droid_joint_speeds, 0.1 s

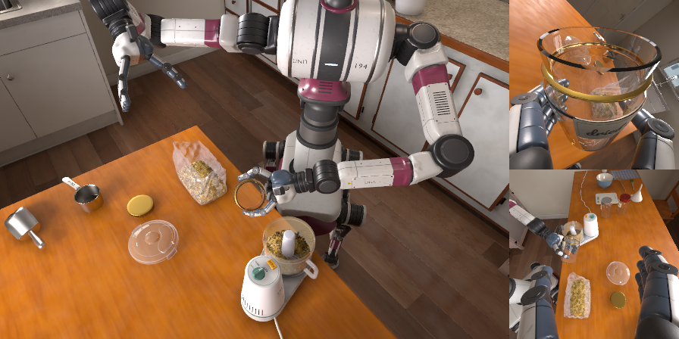R joints 142 100 81 112 -60 -82 64, 439 -423 434, 54 53 -65, 72 -69 3, 126, tips 0 -75 145, 23 74 147, 0 74 147, -23 74 147. L joints 69 19 87 99 -118 -12 136, 474 -197 131, 13 -93 -34, -66 -34 67, 79, tips 0 48 144, 23 -47 146, 0 -49 146, -23 -51 146. Torso joints 199. Camera 1103 -59 917, -68 -12 -73, -17 99 -1

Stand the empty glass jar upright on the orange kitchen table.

[0.00, 0.00, 0.00, 0.00, 0.00, 0.00, 0.00, 0.00, 0.000, 0.000, 0.000, 0.000, 0.000, 0.000, 0.000, 0.000, 0.000, 0.000, 0.000, 0.000, -0.13, -0.18, 0.04, -0.19, -0.50, -0.08, -0.28, 0.49, 0.000, 0.000, 0.000, 0.000, 0.000, 0.000, 0.000, 0.000, 0.000, 0.000, 0.000, 0.000, 0.000]
